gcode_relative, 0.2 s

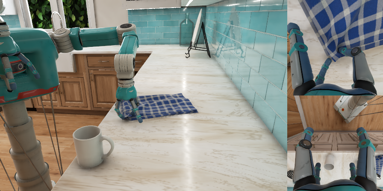R 419 1 233, 0 0 -100, 0 100 0, 126, tips 0 -73 123, 72 0 123, 0 72 123, -72 0 123. L 464 367 21, 0 -1 -100, 2 100 -1, 32, tips 0 23 123, 95 0 110, 0 -23 123, -96 0 109. Camera 1141 -23 401, -77 53 -36, 58 81 -3

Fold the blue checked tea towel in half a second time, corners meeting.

T2 G91 G1 X-0.6 Y0.2 Z-2.8
